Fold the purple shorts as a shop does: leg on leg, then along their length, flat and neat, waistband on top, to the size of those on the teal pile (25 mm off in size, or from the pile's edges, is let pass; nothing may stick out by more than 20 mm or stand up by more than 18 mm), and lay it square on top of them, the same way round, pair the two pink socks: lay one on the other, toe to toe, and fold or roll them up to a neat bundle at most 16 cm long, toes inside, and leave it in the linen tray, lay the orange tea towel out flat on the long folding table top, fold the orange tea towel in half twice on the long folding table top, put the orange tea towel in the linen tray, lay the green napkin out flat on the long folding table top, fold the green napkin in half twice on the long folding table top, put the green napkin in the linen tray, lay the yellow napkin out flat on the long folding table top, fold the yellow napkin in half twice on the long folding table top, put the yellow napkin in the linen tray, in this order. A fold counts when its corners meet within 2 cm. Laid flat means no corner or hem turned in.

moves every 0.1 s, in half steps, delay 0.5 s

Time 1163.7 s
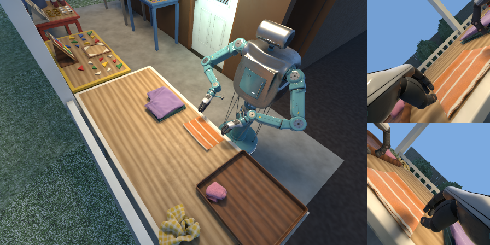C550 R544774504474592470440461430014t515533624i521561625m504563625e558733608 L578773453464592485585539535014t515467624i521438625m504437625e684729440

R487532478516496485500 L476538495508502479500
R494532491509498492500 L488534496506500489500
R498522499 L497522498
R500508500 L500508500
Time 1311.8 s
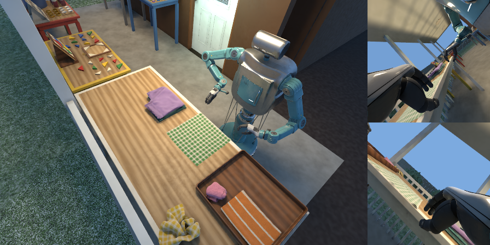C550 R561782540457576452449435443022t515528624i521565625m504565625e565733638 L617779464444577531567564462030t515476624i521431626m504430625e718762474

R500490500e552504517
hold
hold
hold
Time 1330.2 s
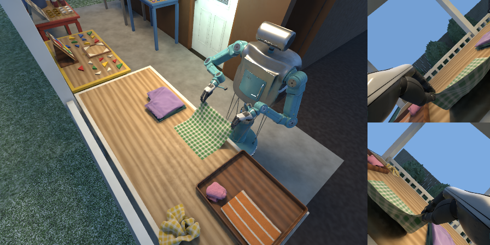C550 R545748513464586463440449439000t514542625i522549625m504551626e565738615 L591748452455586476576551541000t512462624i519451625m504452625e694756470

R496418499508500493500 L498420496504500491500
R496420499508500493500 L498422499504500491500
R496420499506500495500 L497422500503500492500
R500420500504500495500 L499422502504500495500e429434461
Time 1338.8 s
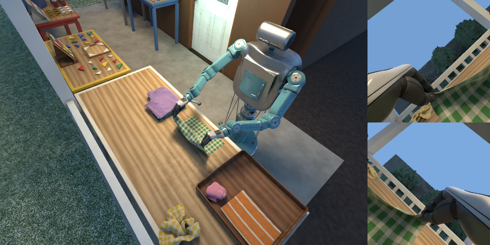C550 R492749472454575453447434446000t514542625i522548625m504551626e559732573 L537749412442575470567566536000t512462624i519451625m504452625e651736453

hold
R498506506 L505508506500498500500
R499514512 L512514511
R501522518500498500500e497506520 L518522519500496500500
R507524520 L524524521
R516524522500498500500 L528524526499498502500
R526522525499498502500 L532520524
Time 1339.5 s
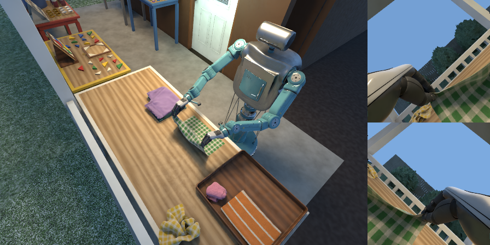C550 R492750472454575453447434447000t514542625i522548625m504551626e559732573 L537750412442575469566566536000t512462624i519451625m504452625e651737454

R532520527 L534520525498500503500
R534520528499500502500 L534520525e536526515
R534518525499500502500 L532520527499500502500
R534516525499500502500 L532518527499500502500
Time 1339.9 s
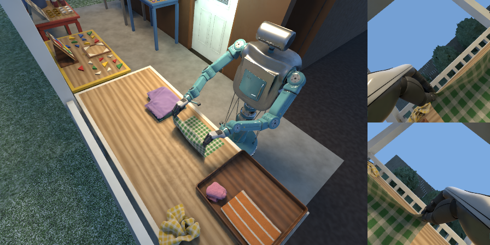C550 R494755477454575452448434446000t514542625i522548625m504551626e560735578 L542754416442575468565566537000t512462624i519451625m504452625e656743458

R534516525499500502500 L531516526
R532516527496500502500 L532514524499500502500
R532518527 L534516525498500503500
R532518524499500502500 L534518525
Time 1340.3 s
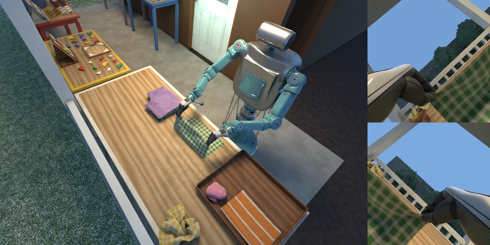C550 R501758482454574451449433446000t514542625i522548625m504551626e564741585 L549758422441574467564567536000t512462624i519451625m504452625e663749462

R530518523499500502500 L532520524
R528522523 L529522522500500503500
R528526523499500502500 L526526522
R528528523498500503500 L525528524499500502500
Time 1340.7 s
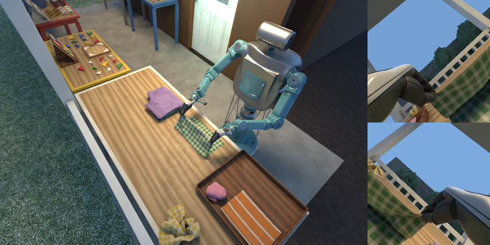C550 R507762488453573450450431447000t514542625i522548625m504551626e570746592 L556762427440573466563569535000t512462624i519451625m504452625e671753467

R526530522e537518518 L526532522499500502500
R524532521499500502500 L526532519498500503500
R524532518499500502500 L526532519
R527534518 L524532521
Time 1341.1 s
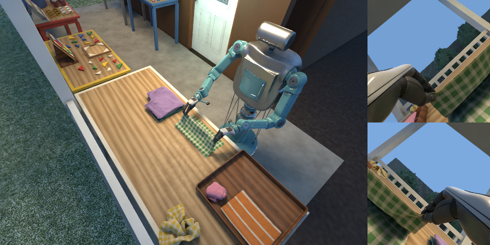C550 R514766492452572450451430448000t514542625i522548625m504551626e577751597 L562766432439571466562570535000t512462624i519451625m504452625e677757473

R527534518 L523532520
R522532517 L520532520
R516526515 L518526516
R513518510 L514520511
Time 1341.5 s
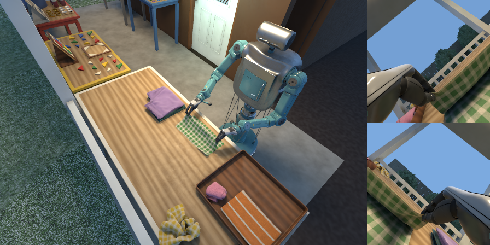C550 R519773497451570449452429449000t514542625i522548625m504551626e585754600 L567773436438570465561571534000t512462624i519451625m504452625e682759481

R506510505
hold
hold
hold
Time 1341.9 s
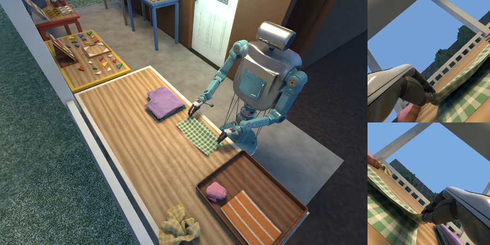C550 R524779500451570448452429449000t514542625i522548625m504551626e593757601 L572779440438570465561571534000t512462624i519451625m504452625e685761488

hold
R503502502 L504504501
R508508506 L509508502
R512512507497500500500 L515512504499500502500
R513514510 L519516504
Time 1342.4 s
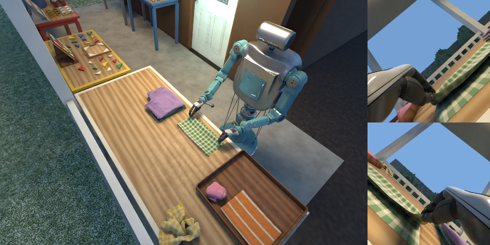C550 R524780501451570448452429449000t514542625i522548625m504551626e595758601 L573780441438570465561571534000t512462624i519451625m504452625e686761489

R514516511 L518518506
R514516511 L516516509500498500500
R513514510 L513514512
R510514510 L514512511
R508510509 L511510508
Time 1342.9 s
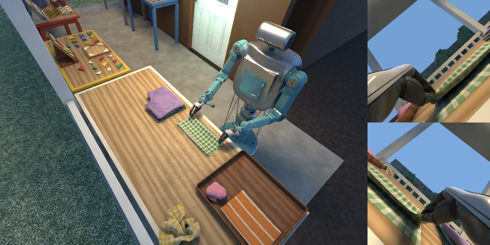C550 R526782502451570448452428450000t514542625i522548625m504551626e599759601 L575782441437570465561572534000t512462624i519451625m504452625e687761492

R505508506 L508508506
R503504502
hold
hold
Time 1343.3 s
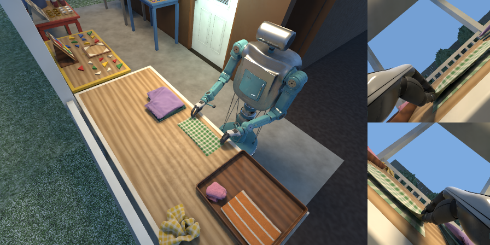C550 R529785504451569448452428450000t514542625i522548625m504551626e605760601 L578785443438570464560572534000t512462624i519451625m504452625e689761497

R500498500 L500498500
R500494500t502510496i498496498m500499498 L500494500t504490497i501505498m500499499
R499492502t502496499i499510502m500508500 L501494498t503501499i502492500m500490500
R500492500t501487500i500515501m500513500 L501494498t503509500i502485501m500486500
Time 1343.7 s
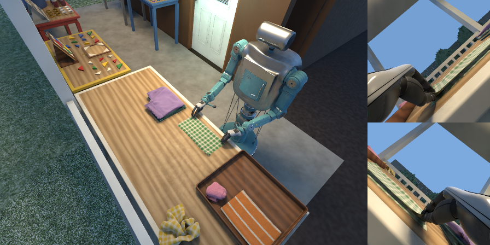C550 R530786505451569448452428450000t514542625i522548625m504551626e606760601 L580786444438569464560572534000t512462624i519451625m504452625e689761498

R500494500t502487499i500518501m500513500 L500494500t503511500i501482501m500485501
R500494500t501489500i500513498m500507500 L500494500i501489500m500491501
Rt500496500i500506499 L500496500t500504501i500496500
R500498500t500499500i500501500 Lt500501500
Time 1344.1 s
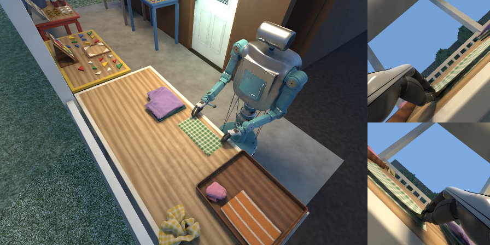C550 R530786505451570448452428450000t513541625i521549625m504553625e606760602 L580786444438570464560572534000t513462624i520450625m504449624e690761498

Li500501500
hold
hold
hold
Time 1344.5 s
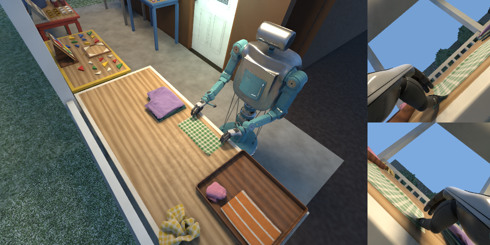C550 R530784505451569448452428450023t515528624i521566625m504565625e605760602 L580785444438570464560572534023t515472624i521434625m504435625e690761497

R500502510 L508500499
R500504520 L517500498
R502502531 L527500498
R506502535 L533500500
R511498538 L538498503
R515496536 L536494505
R514494528 L532494504
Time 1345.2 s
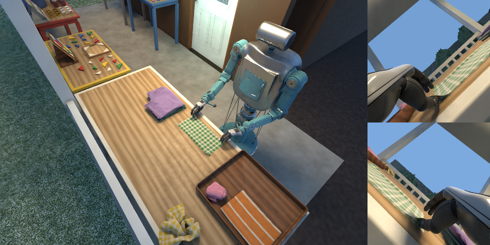C550 R530785507451570448452428450022t515528624i521565626m504565625e605760604 L581785444438570464560572534023t515472624i521435625m504434625e692761497

R511496518 L522496504
R506496509 L512498501
hold
R500500500
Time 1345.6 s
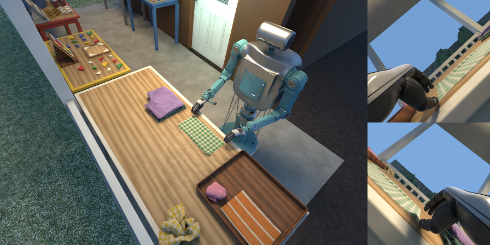C550 R532784515451570448452428450022t515528624i521565626m504565625e608759611 L589784444438569464560572534023t515472624i521435625m504434625e699760497

hold
hold
R504486495502504497500t500501500i500498500e470492517 L496486502502508497500
R507470488508508493500t501506499i500495499m500498500 L492470504504516491500t500496499i500503499m500502499e535486394
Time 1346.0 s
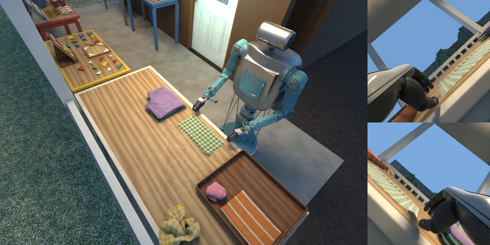C550 R534784517451569448452428450022t515528624i521565626m504565625e609758613 L592783445438570464560572534023t515472624i521435625m504434625e702759498

R512456481511510488500t500501500i500498500m500499500 L490456507506524485500t500499500i500502500m500502500
R514452478515512484500t500506499i500496499m500498499 L487450510509530482500t500498500m500501500
R516460479518512483500t500499501i500501500m500499500 L486458515510532477500t500494499i500504499m500502500
R514474478518514483500t500503499i500497499m500498499 L488474516508532476500t500500501i500501500m500501500
R514488478514514481500t500498501i500502501m500500501 L486486515502534477500t500499500i500502500
R514494478510514480500 L486494512498534479500t500495498i499504499m500503499
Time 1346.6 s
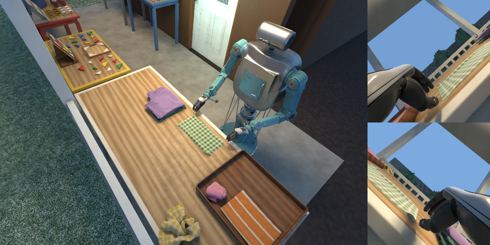C550 R535780516451573452448431449017t515531624i521562625m504564625e600756617 L591779446438573470566569531020t515471624i521436625m504435625e707757480

R514496478509516482500 L486496512496534479500t500501500i500499500m500500501
R515498476509516482500t500499500 L485498514496534479500m500500501
R515500476510516480500 L484498515496536479500m500499500
R514498478510516480500 L485498516497536478500
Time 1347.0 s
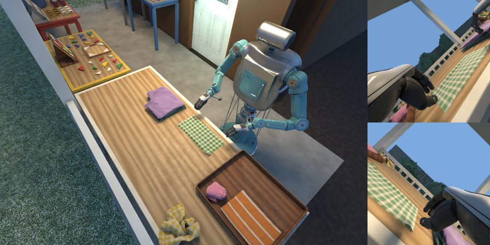C550 R538773512457583465435444448014t515533624i521561625m504563625e593756611 L588772449446583487581556518016t515468624i521438625m504437625e706743451

R514498478510516480500e492498441 L486498515497534478500
R517498478510516480500e480492447 L486498515494534478500
R516498479509516482500e473488450 L484500515496534479500
R516500479509516482500e473488450 L484500518496534479500
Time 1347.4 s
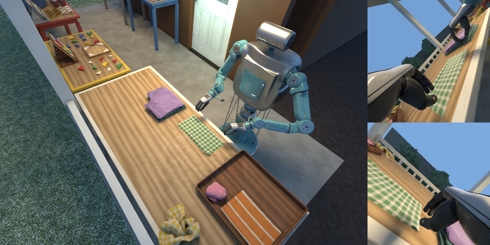C550 R541773508466591475423458453017t515531625i521563626m504563626e594758599 L586772452457590496590543495016t515468624i521438625m504437626e697729435

R516500479510516480500e473486450 L485502516497532478500
R516502479510514480500e477482450 L487502518497532478500
R516502479510514480500 L487502518496534479500
R517502480510514483500 L487502518496534479500
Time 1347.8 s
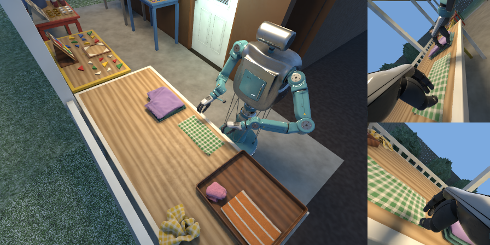C550 R545773503477596485413473460018t515531624i521563626m504563626e591757587 L583772456472596501592527471017t515469624i521438625m504438625e685717427

R515502484508512486500 L489504514496526482500
R508502489506510489500 L492504511497518488500
R505500494 L495502506
hold
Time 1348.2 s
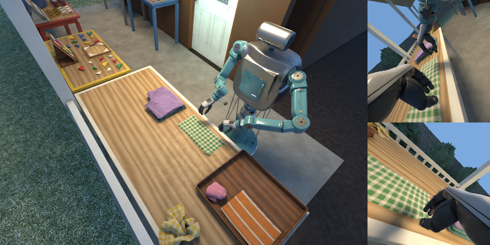C550 R549773499489599494406488469018t515531624i521563626m504563626e587754577 L581773459487599503585512449017t515469624i521438625m504437625e673711427

L500500500500500500500
hold
hold
hold
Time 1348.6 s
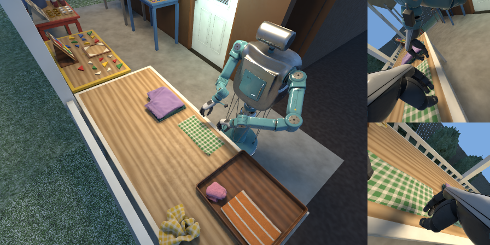C550 R552773497499600500403498476018t515531624i521563626m504563626e588752570 L579774462499600501576502435017t515469624i521438625m504437625e665711428

B502500500
B510500500
B524499500
B539498501
B549497501
B551497501
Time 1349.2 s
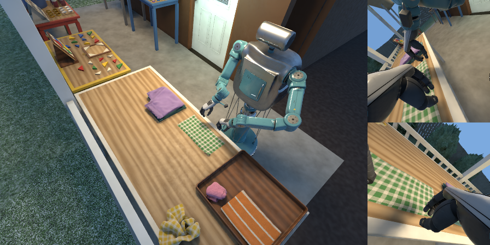C550 R552773496498600500403498476018t515531624i521563626m504563626e588752570 L579774462499600501576502435017t515469624i521438625m504437625e664711428

B545498501
B532499501
R503498502 B514499500
R505498504
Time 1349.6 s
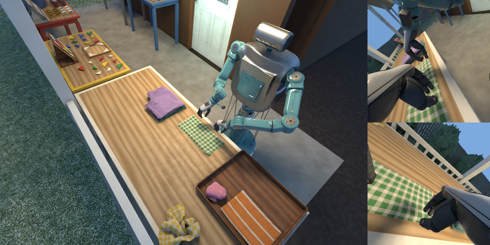C550 R542773489498600500403498476018t515531624i521563626m504563626e576752561 L569774455499600501576502435017t515469624i521438625m504437625e652711420

L505496504
hold
hold
hold
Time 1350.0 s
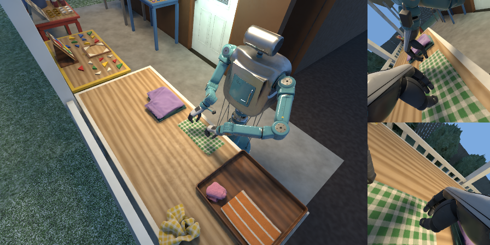C550 R527774479499600500403499476018t515531624i521563626m504563626e564752553 L555774444499600501576502435017t515469624i521438625m504437625e640711412

hold
hold
hold
R500518500 L501518498
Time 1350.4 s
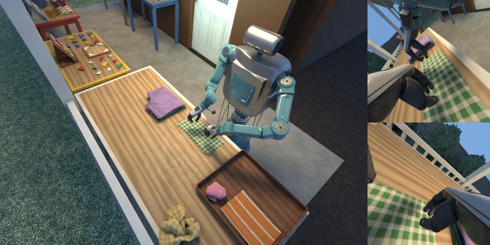C550 R528773480499600500403498476018t515531624i521563626m504563626e564753554 L555774445499600501576502435017t515469624i521438625m504437625e641711412

R501534498 L502534497
R501544498 L501542496
R500544497 L498542496
R498542499 L498542496
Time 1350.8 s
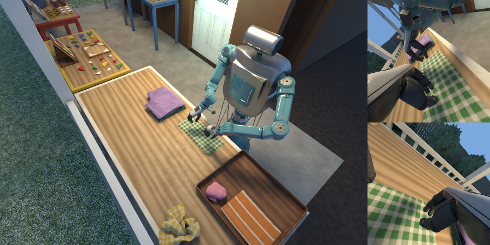C550 R528773480498600500403498476018t515531624i521563626m504563626e564753553 L555774445499600501576502435017t515469624i521438625m504437625e641711412

R498540499 L501540496498500499500
R500524497 L501524496
R501508498
R500500500 L500500500
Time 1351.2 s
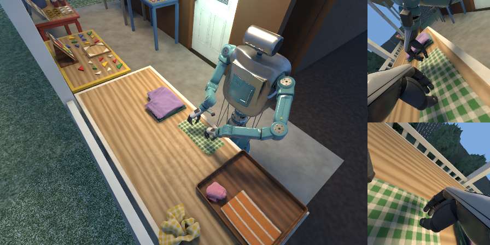C550 R528780480499600500403499476018t515531624i521563626m504563626e566754555 L556780445499600501576502435017t515469624i521438625m504437625e640715414

hold
hold
hold
hold
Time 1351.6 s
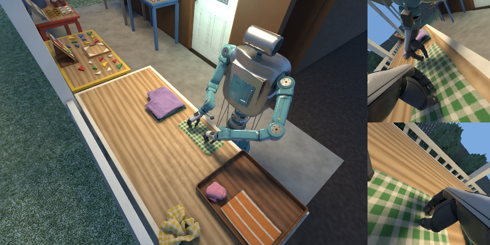C550 R528787479499600500403499476018t515531624i521563626m504563626e567754556 L556787444499600501576501435017t515469624i521438625m504437625e640717416

hold
L502500501
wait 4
R500502500
L500502500
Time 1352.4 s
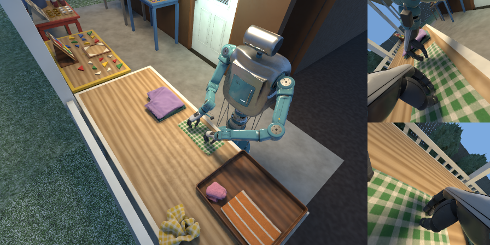C550 R527787479499600500403498476018t515531624i521563626m504563626e567754556 L556787444499600501576501435017t515469624i521438625m504437625e640717415

R500504500
L500504500
R500504500
L500502500
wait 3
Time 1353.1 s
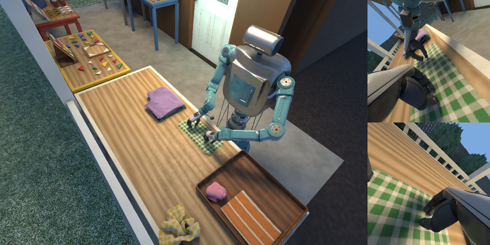C550 R527787479499600500403499476018t515531624i521563626m504563626e567754556 L556787444499600501576501435017t515469624i521438625m504437625e640718416

R500502500 L500502500
hold
R500502500 L500504500
R500502500
R500504500 L500504500
hold
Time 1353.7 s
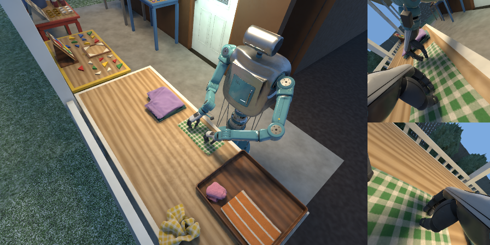C550 R527788479498600500403498476018t515531624i521563626m504563626e567754556 L556788444499600501576501435017t515469624i521438625m504437625e640718416

Ri500500499
hold
Lt500499500
Li500499501
Rm500499499
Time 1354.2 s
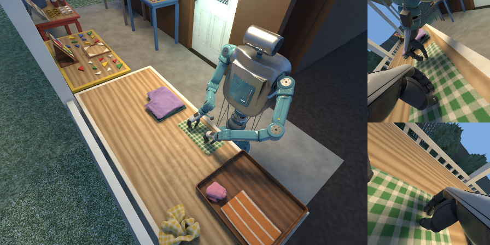C550 R527788479498600500403498476017t515531624i521563625m504563626e567754556 L556788444499600501576501435017t515470624i521438625m504437625e640718416

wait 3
R500502500 L501502498
Li499498500
hold
hold
R500502497500498500500 L500502500500498500500
R495502494500494500500 L500504500500494500500t500501500
R490502487500490500500 L500504500500490500500i501499500
R485502484500486500500 L502502501500486500500
R484502481500484500500 L503502502500484500500
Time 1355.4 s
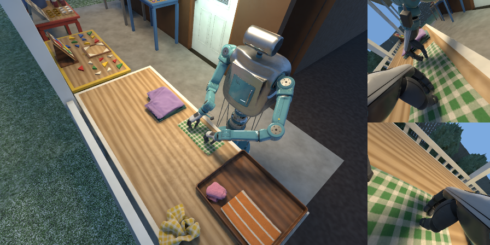C550 R528788479499600500403499476017t515531624i521563625m504562625e567755556 L556788444499600501576501435016t515469624i520437625m504437625e640718416

R485502484500482500500 L504502505501484498500t500501501i500499501
R485502484500482500500 L504502505501484498500
R485502484500484500500 L504504505500482500500
R486502485498484499500t501501500 L506504505500482500500
